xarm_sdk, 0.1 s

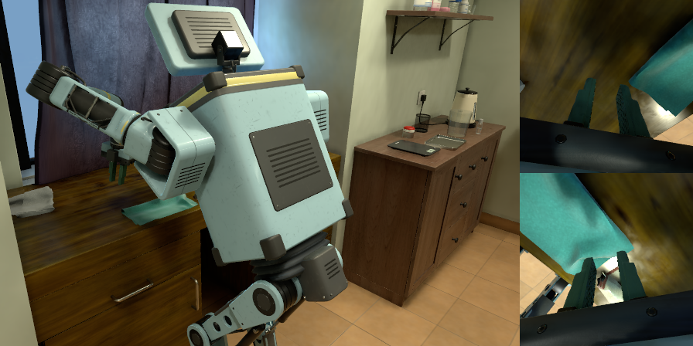R 420 -19 845, 0 0 -100, 88 -47 0, 26. L 493 178 871, 12 13 -98, -91 -37 -16, 26. Base. Camera -729 781 1399, 64 -69 -36, -72 -69 4
right.set_servo_cartesian([420.4, -19.2, 844.6, 179.8, 0.1, 61.9])
right.set_gripper_position(201)
left.set_servo_cartesian([493.1, 177.7, 870.7, -170.8, 4.3, -67.1])
left.set_gripper_position(201)
base.move(0.0, 0.0, 0.0)

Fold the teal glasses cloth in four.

right.set_servo_cartesian([414.2, 8.4, 846.4, 180.0, 0.1, 53.4])
left.set_servo_cartesian([515.6, 201.9, 882.4, -169.8, 3.2, -60.0])
base.move(-0.2, 0.2, 0.0)
